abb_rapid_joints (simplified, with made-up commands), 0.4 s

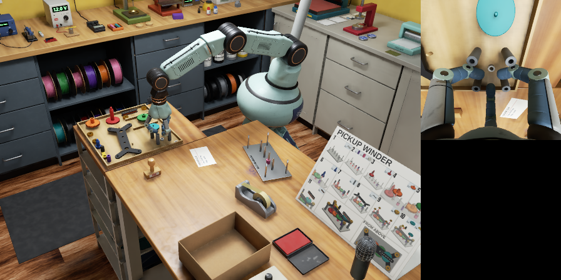R joints 119 68 51 9 65 -156, -366 -596 844, 0 0 -100, 84 54 0, 25, tips 0 -21 132, 18 10 133, -18 10 133. Torso joints 233. Base. Camera 546 -1802 1824, -40 72 -56, 87 49 1
MoveAbsJ [118.9,68.5,51.4,9.2,65.0,-155.6], v10, fine, tool0;
g_MoveTo 25.4;
Set_thumb [0.0,-21.1,132.3];
Set_index [17.8,10.1,132.6];
Set_middle [-17.9,10.1,132.7];
Set_torso [233.4];
Set_base [0.0,0.0,0.0];

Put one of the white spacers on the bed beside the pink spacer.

MoveAbsJ [118.7,70.0,51.8,9.3,63.1,-155.7], v60, fine, tool0;
g_MoveTo 25.8;
Set_thumb [0.0,-21.7,131.8];
Set_index [18.1,10.2,132.8];
Set_middle [-18.2,10.2,132.9];
